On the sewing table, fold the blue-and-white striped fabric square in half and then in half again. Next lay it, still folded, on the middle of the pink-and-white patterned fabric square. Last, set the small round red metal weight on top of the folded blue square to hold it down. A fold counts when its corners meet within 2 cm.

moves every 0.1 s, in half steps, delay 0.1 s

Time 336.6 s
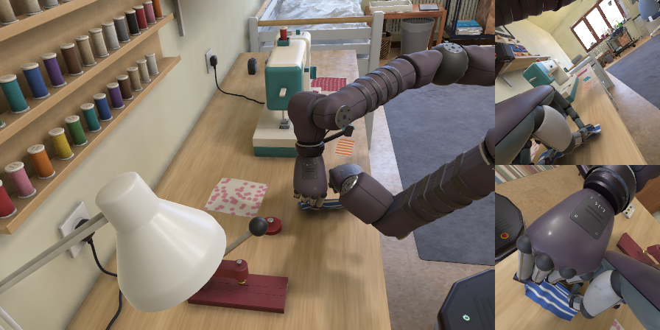C533 R528656447502591542496542410000t516534639i515549640m507537566r491536558l477536552e610587483 L549656447502591542497542409000t516465639i515451639m507462565r490464558l477465552e605559360

hold
hold
hold
hold
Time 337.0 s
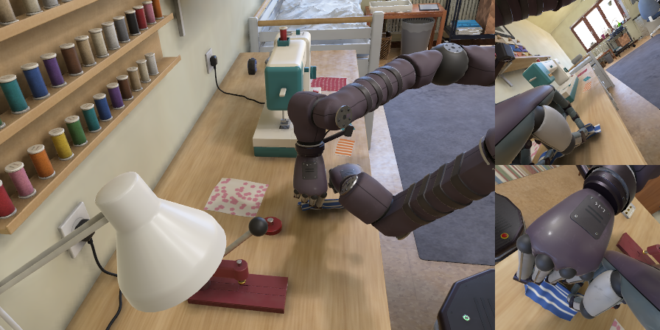C533 R528656447502591542496542410000t516534639i515549640m507537566r491536558l477536552e610587483 L549656447502591542497542409000t516465639i515451639m507462565r490464558l477465552e605559360

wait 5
R504502486 L504504486
R508508472 L506508473
R511514461 L509514462
R511516461 L510516459
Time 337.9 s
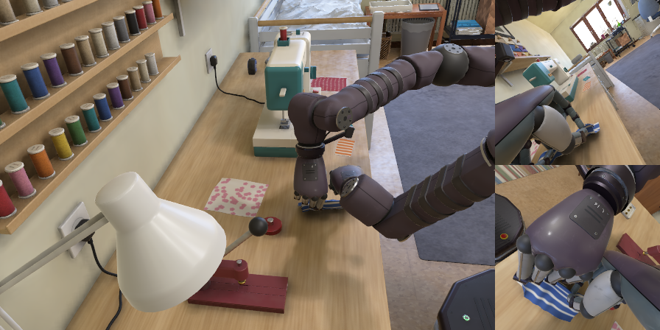C533 R529657444502591542496542410000t516534639i515549640m507537566r491536558l477536552e610588480 L550657444502591542497542409000t516465639i515451639m507462565r490464558l477465552e605559358

R509518462 L509520462
R506520467 L507522464
R505522471 L503522472
R503520478 L503518478
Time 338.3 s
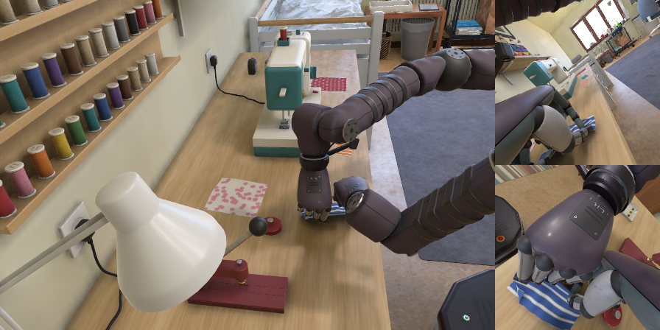C533 R530661438502591542497543410000t516534639i515549640m507537566r491536558l477536552e610590476 L551661437502591542497542409000t516465639i515451639m507462565r490464558l477465552e606561356

R502512487 L502512487
hold
hold
hold
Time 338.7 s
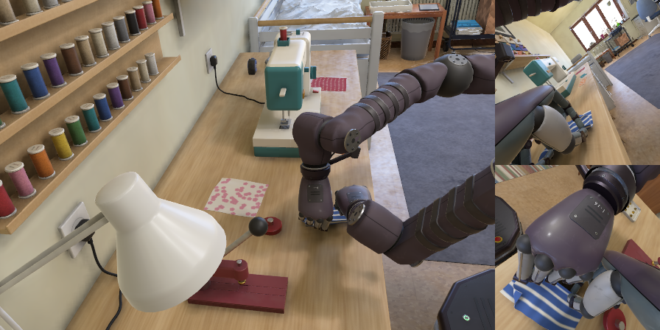C533 R530663435502591542496543410000t516534639i515549640m507537566r491536558l477536552e610591474 L551663434502591542497542409000t516465639i515451639m507462565r490464558l477465552e606562355

hold
hold
R503496503 L501496504
hold
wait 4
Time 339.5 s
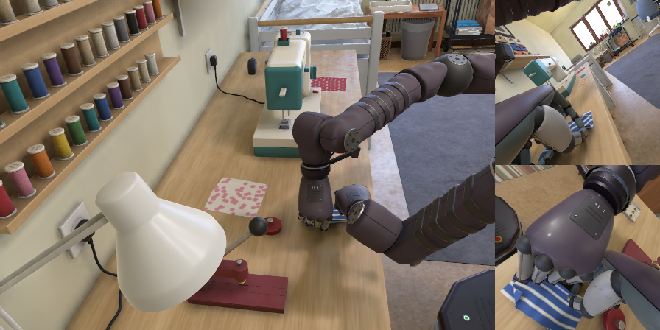C533 R530663435502591542496542410000t516534639i515549640m507537566r491536558l477536552e610591474 L551663435502591542497542409000t516465639i515451639m507462565r490464558l477465552e606562355

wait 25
R503496501
R504492501t500504498i501497498m500499502r500499502l500498502 L502494499t500498499i501503499m500501502r501501502l501501502
R503484495494500502500t499496500i500505500m500498509r500497507l500497506 L503484495494500502500t499505500i500495500m500502508r501502506l501502505
R503474489488500502500t499491500i500510501m500498508r500497510l500498507 L503474489488500502500t499510501i500490501m500504510r501504511l501504508
R503464484477500501500t500489501i500511502m499499511r500499507l500499506 L501462485479500500500t499510501i499490501m500501511l501503507
R503456482471500501500t500493501i500506501r500499506l500499505 L500456481471500501500r500501506l500501505
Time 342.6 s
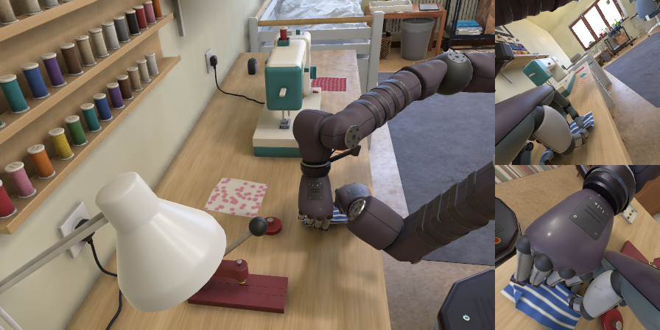C533 R530660434501592539496539408002t515529639i515556640m507535574r491533566l477533559e610589477 L551660433501592538497538408002t515471639i515444640m507466574r491467566l478468559e608557356

R503448489467500502500 L501448489467500502500m500500503
R503448497467500502500t500496500i500504500r500499502 L503446489467500502500m499500502r500500501
R502450512477500501500t500484500i500516500 L506438458477500501500
R500460521487502500500t500482500i500518500 L509434424487496500500e545452483
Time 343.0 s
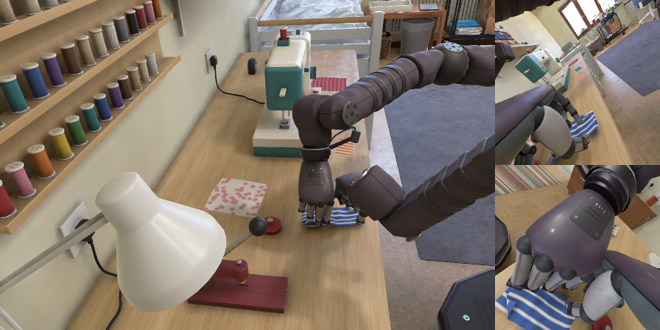C533 R530652431500598521496521402011t515522640i515562641m506535579r491532570l477532562e611586486 L551652430500598521496521402008t515476640i515440640m507465579r491468570l478468562e613546362

R502472518496508499500 L510438415493478498500e556450465
R506484513496514501500e505492534 L509448430494458496500
R510494512497526503500e508488552 L505456450494444494500
R513496515495538504500 L505458456494438494500
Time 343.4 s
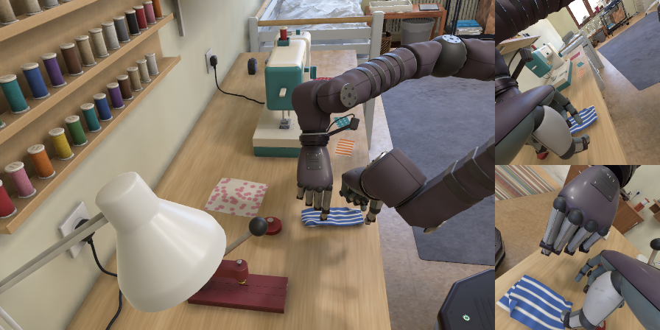C533 R530648433501599517491517402036t515506640i515579641m506535579r491532570l477532563e612583492 L552642416499599516512516402008t515476640i515440640m506465580r491468570l478468562e624536357

R516498516494550506500 L504460459492436494500
R518498515492558507500 L505462456492436496500
R520500517492562507500 L504464459492436496500
R521504519492564507500 L503466457492436496500
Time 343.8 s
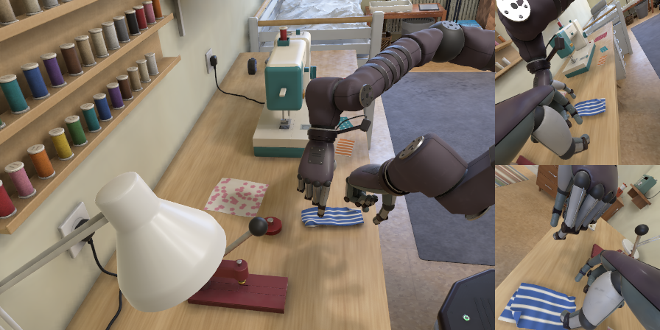C533 R532648436503599513461513409036t515505640i515579641m506535579r491532570l477532563e617575504 L552636408497599511549511413008t515476640i515440640m506465580r491468570l478468562e636528355

R521506519492566507500e536428528 L503468457492436494500
R521510519492566507500 L503472457492436494500
R522514516492564507500 L504474459492436496500
R522516516492562507500 L504478461492438496500
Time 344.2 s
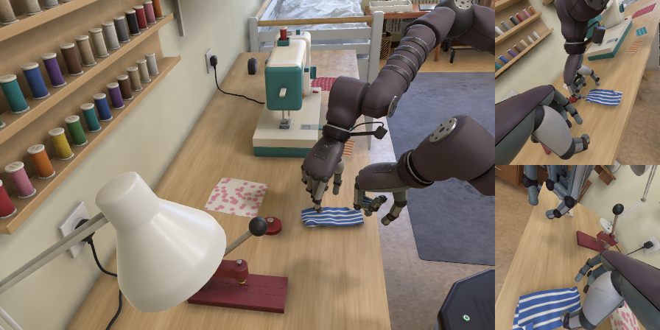C533 R535649438503600508432508427036t515505640i515579641m506535579r491532570l477532563e621565507 L552631401498600507575506435008t515476640i515440640m506465580r491468570l478468562e644524356

R519514515491552505500e527430460 L504482465492448496500
R514512512493542504500e518452465 L502486474495458497500
R511510509495536504500e512470477 L502490479495466497500
R511510509495532504500e506486492 L502492479497468497500
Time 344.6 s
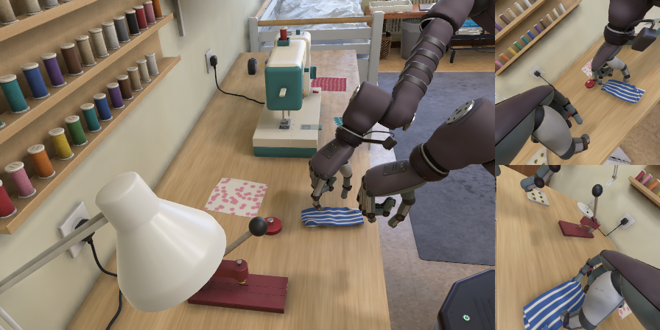C533 R538652441501600503411503455036t515505640i515579641m506535579r491532570l477532563e627551500 L552628394499600502594502465008t515476640i515440640m506465580r491468570l478468562e650519361

R511508507495532504500 L502490480495470497500
R509506508497524503500 L501490485497478499500
R506504504498514501500 L501492491498488501500
R503500501
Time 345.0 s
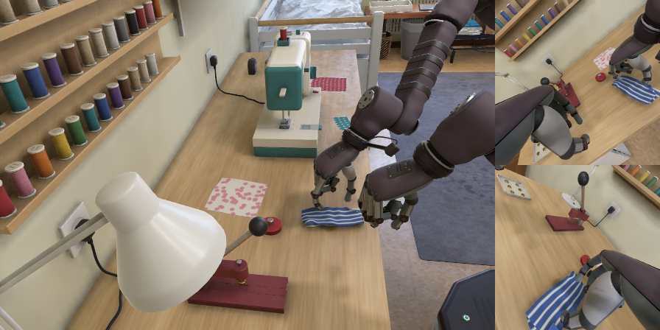C533 R539654442500600501404500471036t515505640i515579641m506535579r491532570l477532563e627550501 L553626391500600501598500481008t515476640i515440640m506465580r491468570l478468562e652517368

hold
hold
R502500499t500501500i500498500
R499516498499506498500
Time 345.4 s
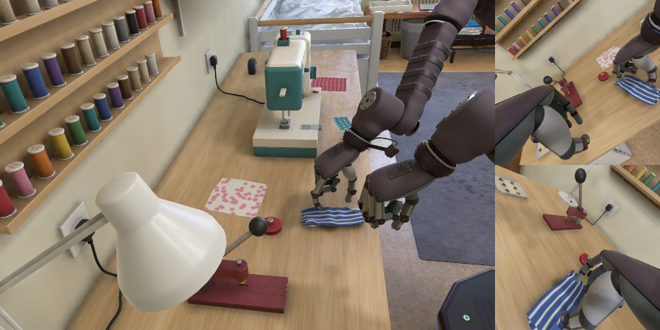C533 R539654442500600500404500472036t515506640i515578641m506535579r491532570l477532563e627551501 L552626390500600500598500482008t515476640i515440640m506465580r491468570l478468562e652517368

R496532495501512496500
R496544495 L503498501
R499542496501506497500
R502534499
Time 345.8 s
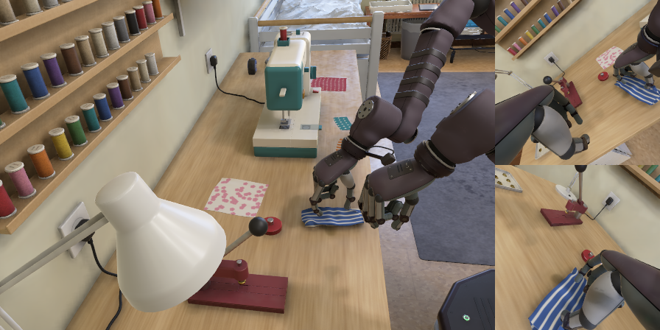C533 R539661441503600501403503477035t515506640i515577641m506535579r491532570l477532563e624555499 L552627390500600500598500482008t515476640i515440640m506465580r491468570l478468562e652517368

R502522499t500498500i500503500
R503512503501496502500
R506504504499492503500t500496500i500505500
R508500506499490503500
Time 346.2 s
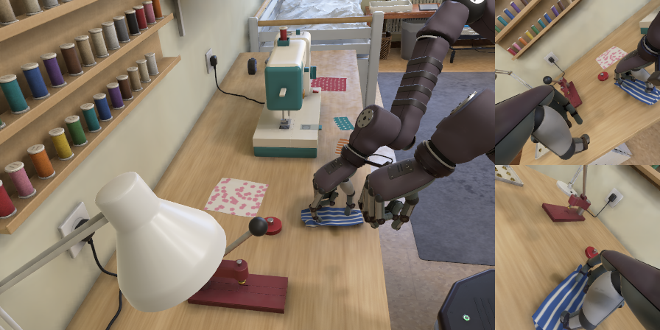C533 R539664441502600501403502475038t515504640i515580641m506535579r491532570l477532563e623557500 L553626390500600500598500482008t515476640i515440640m506465580r491468570l478468562e652517368

R508498506499490503500t500495500i500505500
R510498505501490502500i500505500
R510498505498490501500t500495500i500505500
R509498508498492501500
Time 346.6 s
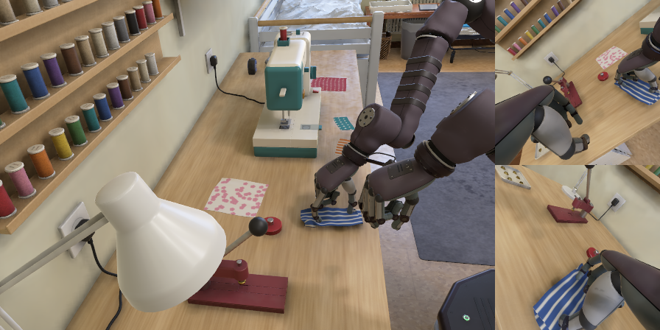C533 R540664442501600501405501469047t515499640i515586641m506535579r491532570l477532563e624557502 L553626390500600500598500482008t515476640i515440640m506465580r491468570l478468562e652517368

R509500508498492501500t500495500i500504500
R508500506501492502500
R508498506501492502500t500495500i500505500
R508498506499494503500
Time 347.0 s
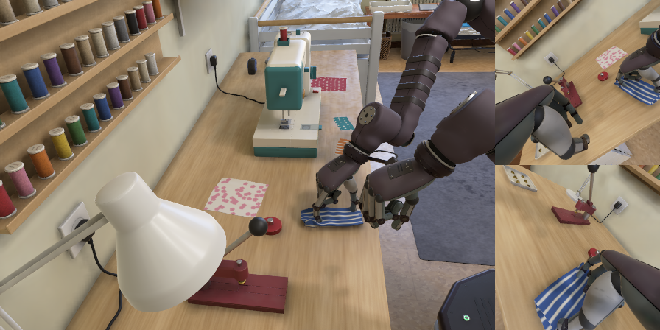C533 R541664443500600501406500465055t515493640i515590641m506535579r491532570l477532563e624557504 L553626390500600500598500482008t515476640i515440640m506465580r491468570l478468562e652517368

R509498508499494503500t500495500i500506500
R510500505499494503500
R508498506499494503500t500495500i500505500
R508498506498494501500
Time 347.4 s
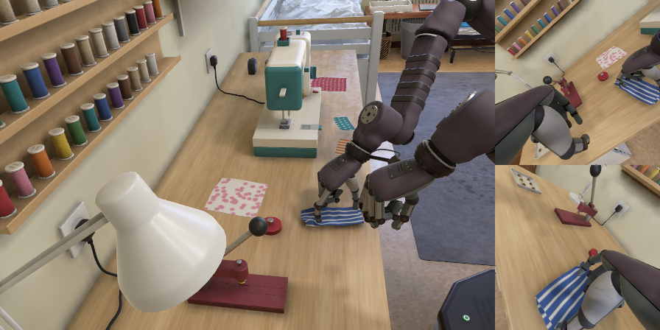C533 R542664444499600500408499462063t515487640i515597641m506535579r491532570l477532563e625557507 L553626390500600500598500482008t515476640i515440640m506465580r491468570l478468562e652517368

R508498506
hold
R505498503500498500500
R503490501502498499500
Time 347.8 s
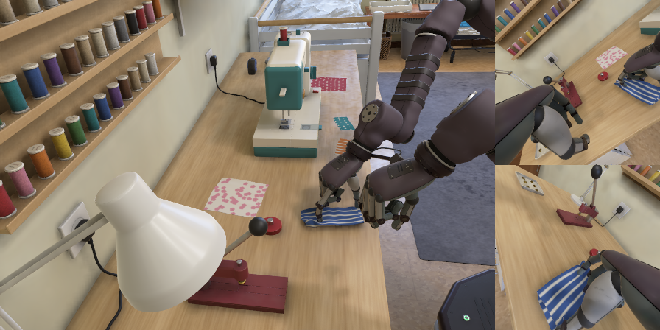C533 R543664444499600499409499460066t515486640i515598641m506535579r491532570l477532563e626557508 L553626390500600500598500482008t515476640i515440640m506465580r491468570l478468562e652517368

R501476502501500497500
R500458500
R502446499
R502456499
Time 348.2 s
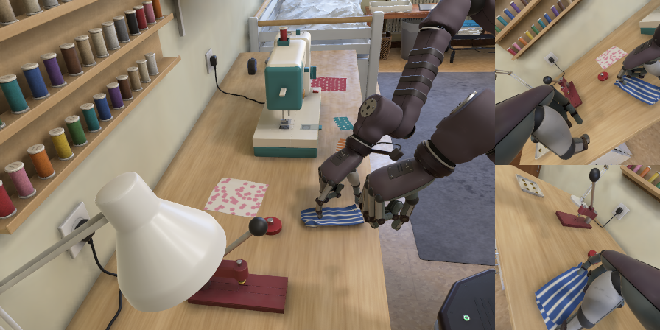C533 R543658445500600500409500460066t515486640i515598641m506535579r491532570l477532563e628551505 L553626390500600500598500482008t515476640i515440640m506465580r491468570l478468562e652517368

hold
hold
hold
hold
R499498498500506500500t500505500i500495500
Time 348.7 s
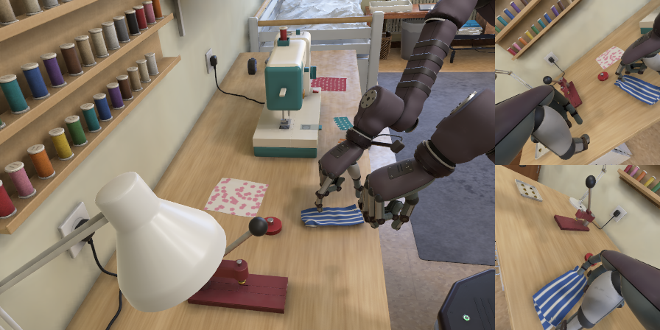C533 R543656445500600500409500460066t515486640i515598641m506535579r491532570l477532563e629549503 L552626390500600500598500482008t515476640i515440640m506465580r491468570l478468562e652517368

R496498493500514500500t500511500i500489500
R492500488500524500500t500511500i500489500e490508482
R489502485500532500500t500509499i500489499e486510477 Le497502503
R488504483500538500500t500508500i500488500e485512471
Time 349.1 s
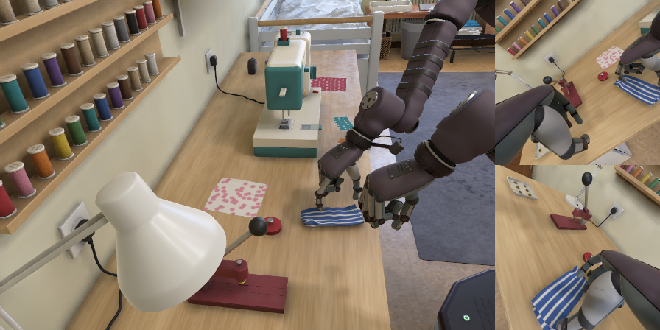C533 R542656443500600500405500469049t515497640i515587641m506535579r491532570l477532563e628550501 L553626390500600500598500482008t515476640i515440640m506465580r491468570l478468562e652517369

R486504483501540502500t500513500i500488500
R486502483501538502500i500495500
R487502485503534501500i500495500
R489500487502528499500t500496500i500496499
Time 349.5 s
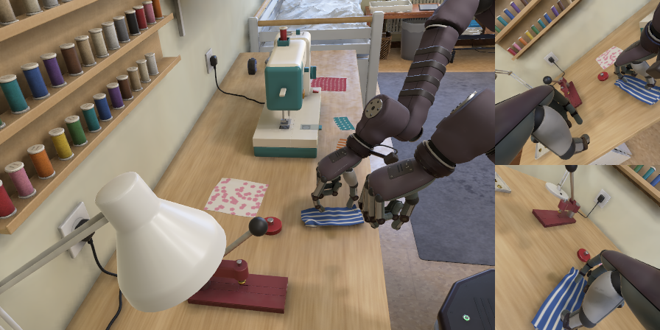C533 R539657440500600500400500491031t515510640i515576641m506535579r491532570l477532563e625552496 L553626390500600500598500482008t515476640i515440640m506465580r491468570l478468562e652517369

R493500490500522500500t501505499i501485497m500500497r500501497l500500498
R496500495500514500500t500500499i500499500m500500501r500501500l500499500
Ri500501501m500500501r500500501
Rt499500500i499507502
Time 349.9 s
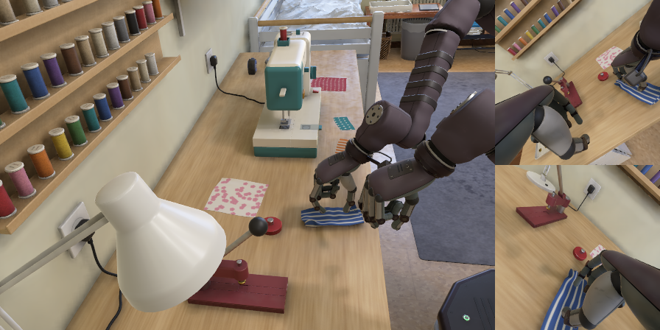C533 R538657438500600500400500504025t515511639i515568640m506535579r491533569l477532562e624553493 L552626390500600500598500482008t515476640i515440640m506465580r491468570l478468562e652517369

hold
hold
hold
hold
R503508501
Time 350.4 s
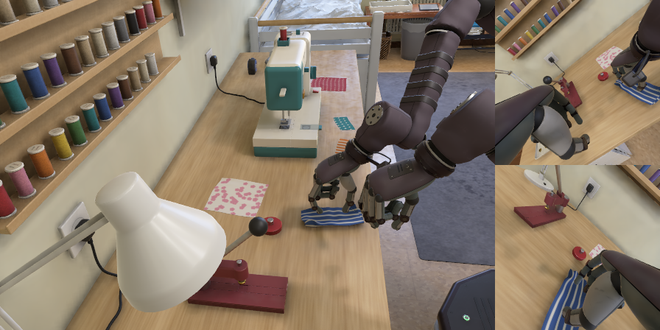C533 R537657438500600500400500504027t515512639i515572641m506535580r491532570l477531562e624553493 L553626390500600500598500482008t515476640i515440640m506465580r491468570l478468562e652517369

R503518501
R503530501
R503534501
R503530501
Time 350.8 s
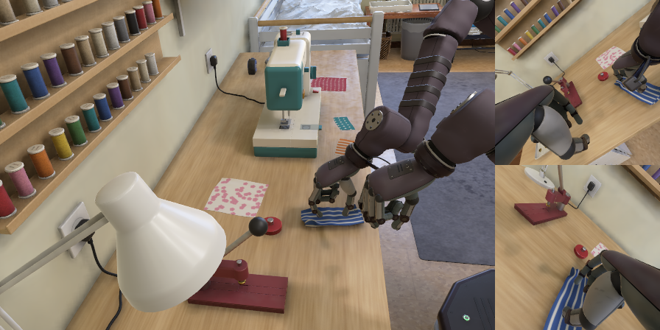C533 R538661439500600500400500504027t515512639i515572641m506535580r491532570l477531562e623555493 L552626390500600500598500482008t515476640i515440640m506465580r491468570l478468562e652517369

R503522501
hold
hold
hold
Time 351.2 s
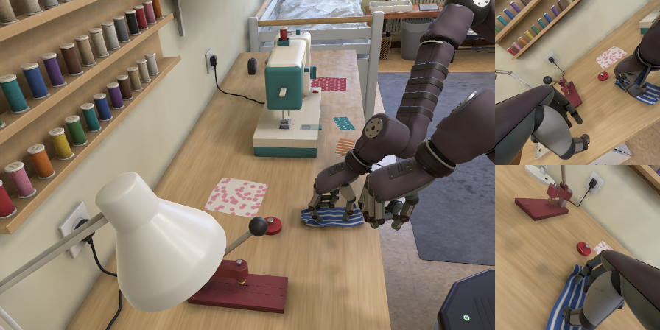C533 R537664439500600500400500504027t515512639i515572641m506535580r491532570l477531562e622557493 L553626390500600500598500482008t515476640i515440640m506465580r491468570l478468562e652517369

hold
R502502499
R502504499
Ri501501500
hold
Rt500506500i500495500
Rt501505500i500496500
Ri500495500
Rt500504500i500495500
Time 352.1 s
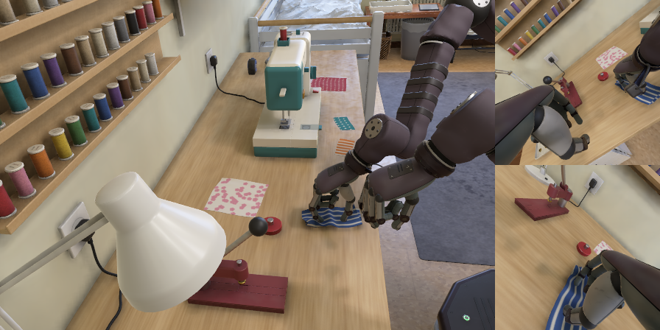C533 R537664438500600500400500504022t515514639i515568640m506535580r491532570l477531562e621557493 L553626390500600500598500482008t515476640i515440640m506465580r491468570l478468562e652517369

hold
Rt500504500i500496500
Rt500504500i500496500
Rt500504500i500496500
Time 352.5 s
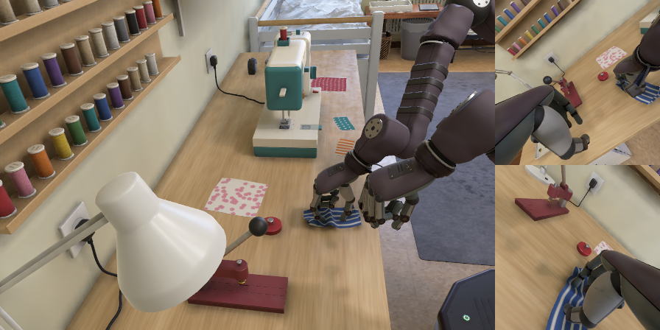C533 R537664438500600500400500504017t515517639i515563640m506535580r491532570l477531562e621557493 L553626390500600500598500482008t515476640i515440640m506465580r491468570l478468562e652517369

Rt501504500i500496500
Rt501504500i500496500
Rt501505500i500496500
Ri500496500
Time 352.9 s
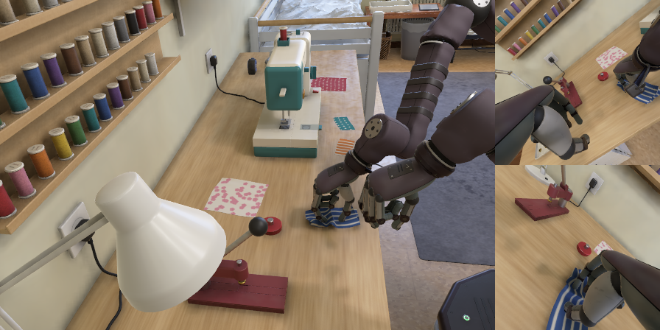C533 R537664438500600500400500504011t515520639i515559640m506535580r491532570l477531562e621557493 L553626390500600500598500482008t515476640i515440640m506465580r491468570l478468562e652517369

Rt500499500i500495500
hold
Ri500495500
Ri500495500
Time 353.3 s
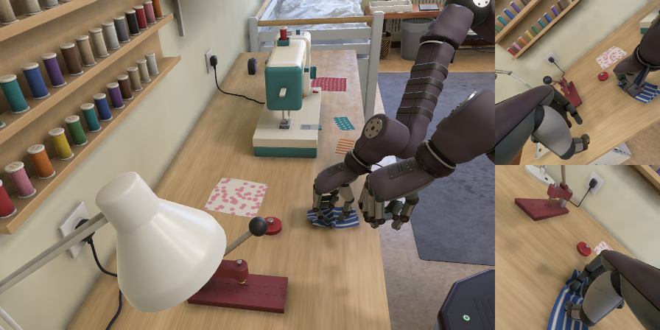C533 R537664438500600500400500504009t515521639i515555640m506535580r491532570l477531562e621557493 L552626390500600500598500482008t515476640i515440640m506465580r491468570l478468562e652517369

hold
Ri500495500
Ri500495500
Ri500495500
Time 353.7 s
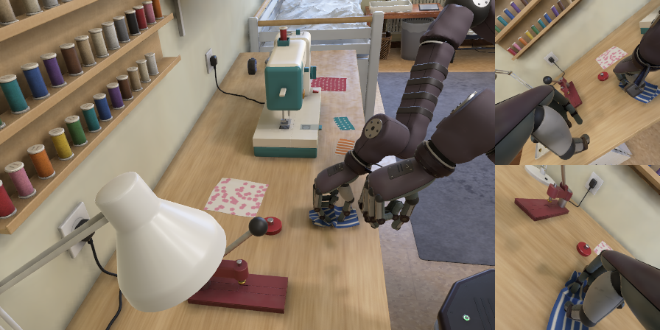C533 R537664438500600500400500504007t515520639i515549641m506535580r491532570l477531562e621557493 L553626390500600500598500482008t515476640i515440640m506465580r491468570l478468562e652517369

Ri500495500
Ri500495500
Rt500502500i500499500
Rt500507499i500496498m500500499r500500499l500501499
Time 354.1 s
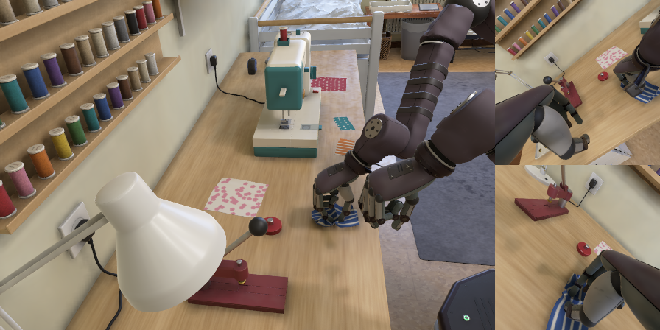C533 R537664438500600500400500504004t515520639i516544641m506535580r491532570l477531562e621557493 L553626390500600500598500482008t515476640i515440640m506465580r491468570l478468562e652517369

Rt501511498i502493496m500500496r500500496l501501497
Rt501511498i502492496
Rt501508499m500500496r500500496l500501497
Rm500500496r500501496l500500497
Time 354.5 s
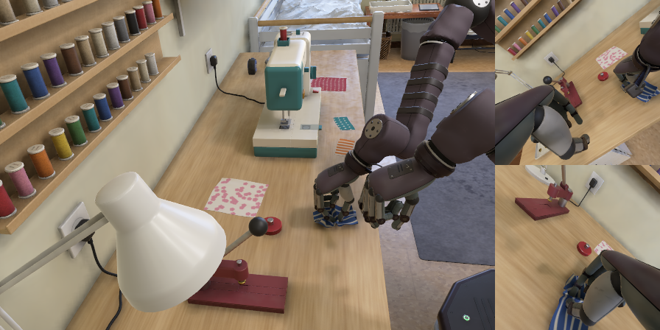C533 R537664438500600500400500504000t515525639i517541639m506535576r491532566l478532559e621557493 L553626390500600500598500482008t515476640i515440640m506465580r491468570l478468562e652517369

Rm500500496l500501497
R503502501t500508499i500494498m500500496r500501497l500501497
Rm500500496r500501497l500501497
Ri501493497m500500496r500501497l499501497
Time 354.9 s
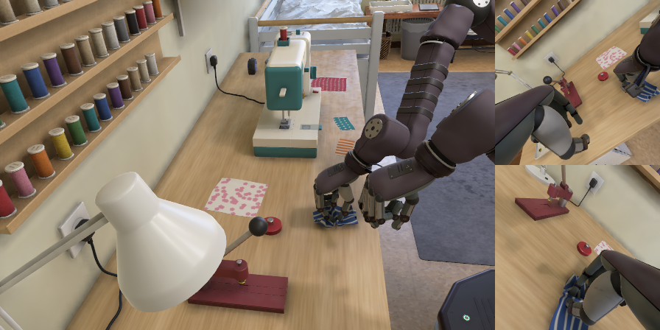C533 R537664438500600500400500504000t515526639i516541640m506535571r491534562l478534555e621557493 L553626390500600500598500482008t515476640i515440640m506465580r491468570l478468562e652517369

Rt501509499i501492497m500501496r500501497l499501497
Rr500501497
Rm500501498r500501498l500501499
Rt501511498i502491496m500502498r500502498
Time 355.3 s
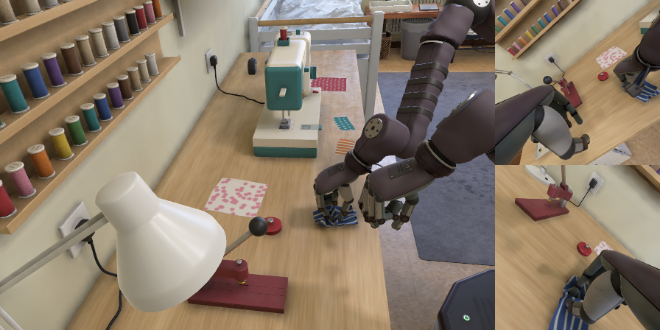C533 R537664438500600500400500504000t515525640i516541640m507537566r491536558l477535552e621557493 L553626390500600500598500482008t515476640i515440640m506465580r491468570l478468562e652517369

hold
R503502501
R503492501
R501482502
R496470501499500504500
R492460501501500510500
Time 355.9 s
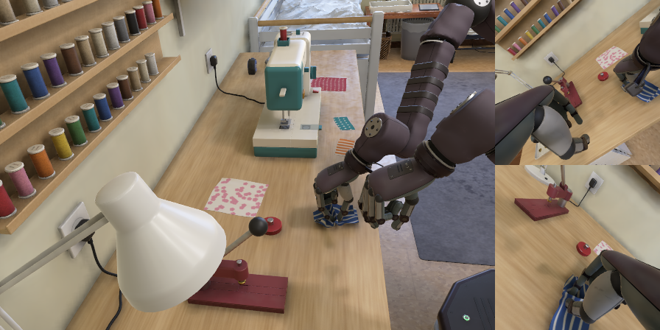C533 R537663439500600500400500504000t515526640i517541640m507538565r491537557l477535552e622556493 L552627390500600500598500482008t515476640i515440640m506465580r491468570l478468562e652517369

R487454500501500516500
R482448502501500523500
R475444502501500529500
R470442503502500533500
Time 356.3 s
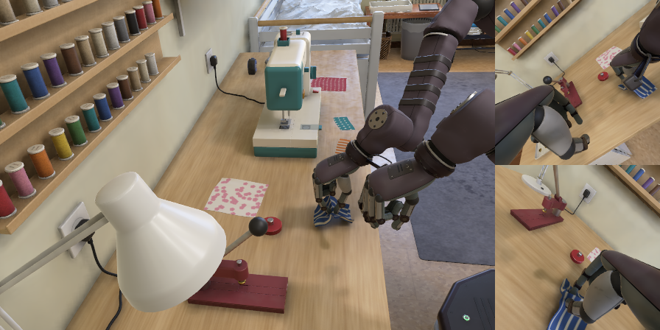C533 R534655439490599501401490504000t515526640i517541640m507538565r491537557l477535552e624553494 L553626390500600500598500482008t515476640i515440640m506465580r491468570l478468562e652517369

R463444503502500539500
R461452504501500544500
R472472503502500552500
R485488500502498558500
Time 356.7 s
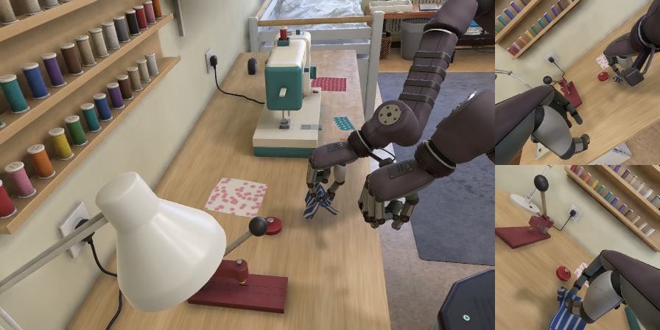C533 R526645439467594502406467504000t515526640i517541640m507538565r491537557l477535552e624555498 L553626390500600500598500482008t515476640i515440640m506465580r491468570l478468562e652517369

R496498499499498544500
hold
R502498499499500509500
hold
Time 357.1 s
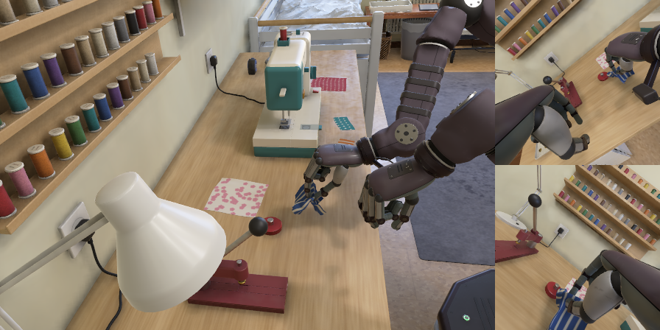C533 R524644439446584502416446503000t515526640i517541640m507538565r491537557l477535552e622560500 L552626390500600500598500482008t515476640i515440640m506465580r491468570l478468562e652517369

hold
hold
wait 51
R502504499501502508500 Lt500508500i500493500
R504510499502504518500e487518485
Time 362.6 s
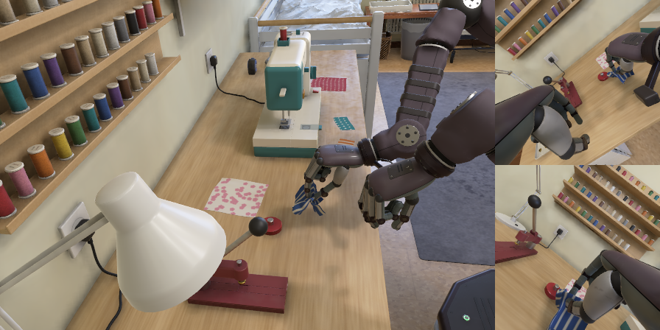C533 R524644439445584502416445503000t515526640i517541640m507538565r491537557l477535552e622560500 L553626390500600500598500482008t515476640i515440640m506465580r491468570l478468562e652517369

R508518498502506525500e489494439
R508522498502508531500e494472382 Li500498500
R508522498504510539500e492482362
R508524498505510541500e482518384
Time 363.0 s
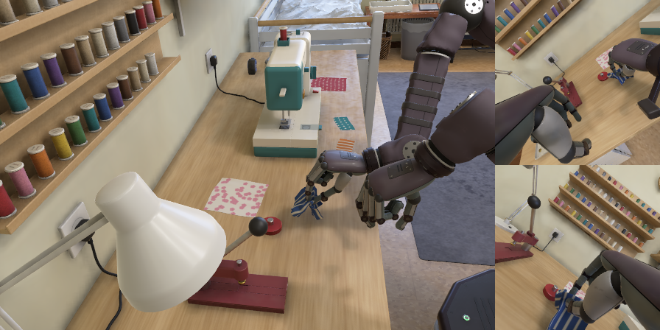C533 R524647439434575505426433506000t515526640i517541641m507538565r491537557l477535552e620558485 L553626390500600500598500482019t515483640i515433640m506465580r491468570l478468562e652517369

R512528498504512539500e475550422
R518528498503510530500 Le496500501
R528526497
R537518497
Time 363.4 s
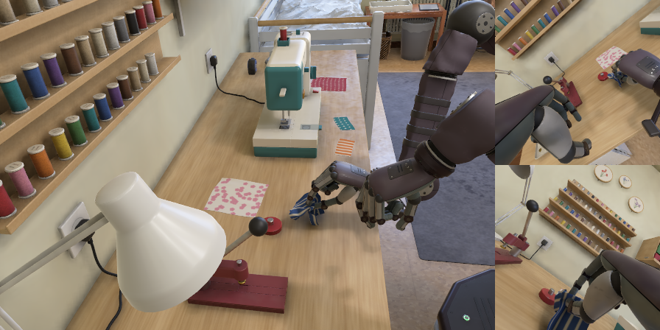C533 R525651439420559511442419508000t515526640i517541641m507538565r491537557l477535552e616566475 L552627390500600500598500482020t515484640i515433640m506465580r491468570l478468562e652517369

R542514495
R544510494499500498500
R546506494500500494500
R546504494499500490500
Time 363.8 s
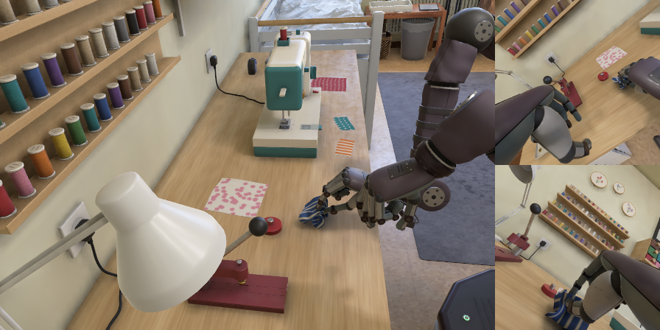C533 R532654438419558512443419508000t515526640i517541641m507538565r491537557l477535552e616566474 L553627390500600500598500482020t515484640i515433640m506465580r491468570l478468562e652517368

R548506493498500486500
R539506496498500488500
hold
hold
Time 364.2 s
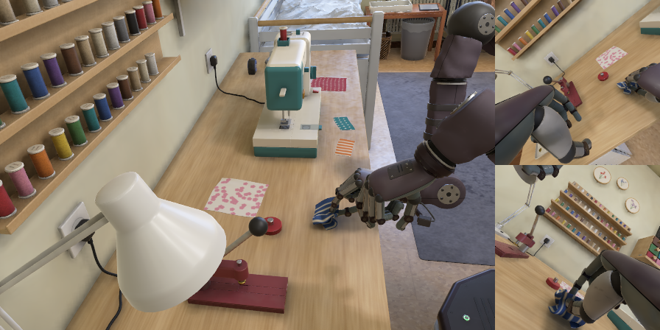C533 R540655437424564511437423509000t515526640i517541641m507538565r491537557l477535552e617563475 L553626390500600500598500482020t515484640i515433640m506465580r491468570l478468562e652517368

R503500501
hold
hold
hold
R502498499
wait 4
